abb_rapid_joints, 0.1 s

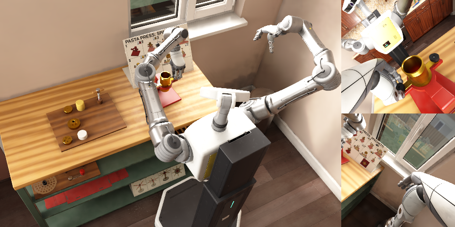R joints 42 147 -51 102 -31 55 155, 385 -545 347, 0 0 -100, 100 0 0, 104, tips 9 -10 133, 25 112 135, 7 113 135, -11 113 131. L joints 104 14 -71 60 136 -112 -109, 558 -97 158, -1 0 -100, 99 -10 -1, 17, tips 15 -32 134, 26 -66 135, 7 -64 135, -11 -46 60. Torso joints 579. Base. Camera -575 711 1554, 51 -36 -78, -51 -86 6
T_ROB_R: MoveAbsJ [41.7,147.1,-50.5,101.5,-30.9,55.0,154.6], vmax, fine, tool0;
T_ROB_R: g_MoveTo 103.7;
T_ROB_R: Set_thumb [8.8,-9.9,133.1];
T_ROB_R: Set_index [24.9,112.2,134.9];
T_ROB_R: Set_middle [6.5,112.7,135.3];
T_ROB_R: Set_ring [-11.4,113.1,131.4];
T_ROB_L: MoveAbsJ [104.0,14.4,-70.9,60.3,135.6,-112.0,-108.7], vmax, fine, tool0;
T_ROB_L: g_MoveTo 16.7;
T_ROB_L: Set_thumb [15.5,-31.9,134.4];
T_ROB_L: Set_index [25.8,-65.8,135.2];
T_ROB_L: Set_middle [6.9,-64.0,134.8];
T_ROB_L: Set_ring [-11.0,-46.4,59.9];
Set_torso [579.4];
Set_base [0.0,0.0,0.0];

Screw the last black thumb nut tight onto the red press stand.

T_ROB_L: MoveAbsJ [104.0,14.7,-70.8,60.9,135.7,-112.2,-108.8], vmax, fine, tool0;
T_ROB_L: g_MoveTo 5.2;
T_ROB_L: Set_thumb [15.4,-31.8,133.4];
T_ROB_L: Set_index [25.3,-66.3,135.3];
T_ROB_L: Set_middle [6.9,-65.0,134.8];
T_ROB_L: Set_ring [-11.0,-46.3,60.2];
Set_base [0.0,0.2,0.0];
